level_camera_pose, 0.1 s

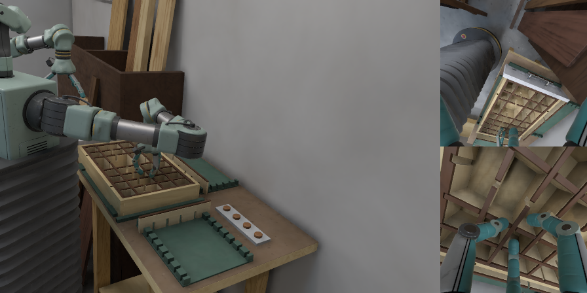R -196 630 1274, -1 100 1, -57 -1 82, 36, tips 0 -17 146, 26 15 146, -27 15 146. L -615 451 1577, 0 100 0, 0 0 100, 142, tips 0 109 127, 95 -55 129, -95 -55 129. Base. Camera 715, 4 37 93, 99 -11 0
R451657569499600501443499582036t500500500i500500500m500500500 L346613644500600500500500600142t500500500i500500500m500500500 B500500500

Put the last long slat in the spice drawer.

R451656569499600501443499582036t500500499 Li501499499m499499499
